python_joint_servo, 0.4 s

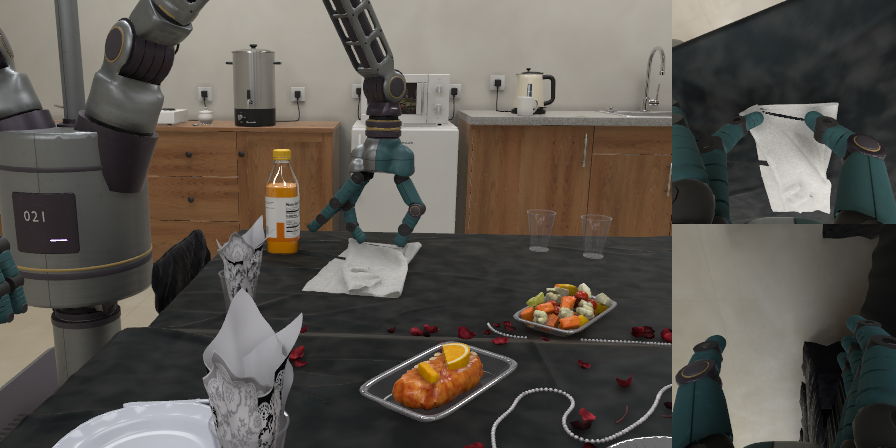R joints -20 63 5 76 -29 53 -48, 742 125 48, 0 0 -100, 0 100 0, 202, tips 0 -119 232, 37 116 235, 0 116 235, -37 116 235. L joints 49 33 -51 114 51 33 121, 39 766 -9, 0 -1 -100, 29 96 -1, 72, tips 0 51 231, 37 -164 207, 0 -49 235, -37 -159 211. Torso joints 25. Camera 1581 775 364, -97 -7 -22, -8 100 0
right.servo_j([-0.345, 1.102, 0.081, 1.327, -0.506, 0.917, -0.833])
right.gripper.move(0.202)
right.move_thumb(0.000, -0.119, 0.232)
right.move_index(0.037, 0.116, 0.235)
right.move_middle(0.000, 0.116, 0.235)
right.move_ring(-0.037, 0.116, 0.235)
left.servo_j([0.860, 0.579, -0.890, 1.988, 0.897, 0.578, 2.104])
left.gripper.move(0.072)
left.move_thumb(0.000, 0.051, 0.231)
left.move_index(0.037, -0.164, 0.207)
left.move_middle(0.000, -0.049, 0.235)
left.move_ring(-0.037, -0.159, 0.211)
torso.move(0.025)

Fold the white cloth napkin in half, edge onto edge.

left.servo_j([0.864, 0.591, -0.888, 1.972, 0.897, 0.586, 2.111])
left.gripper.move(0.099)
left.move_thumb(0.000, 0.066, 0.232)
left.move_index(0.037, -0.165, 0.206)
left.move_middle(0.000, -0.061, 0.234)
left.move_ring(-0.037, -0.165, 0.205)
